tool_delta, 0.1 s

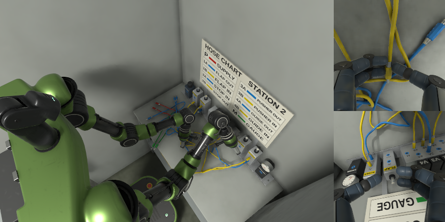R 235 1050 430, 28 94 18, -40 -5 91, 23, tips 0 -21 129, 12 20 130, -12 20 131. L 11 1261 540, 16 99 0, -53 9 -84, 6, tips 0 12 129, 12 -11 130, -12 -12 130. Base. Camera 1277, -8 85 52, 100 10 0

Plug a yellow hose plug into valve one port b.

R500500500500500500499t500500500i500500500m500500500 L501500498501500501494t500490494i500508496m500508496
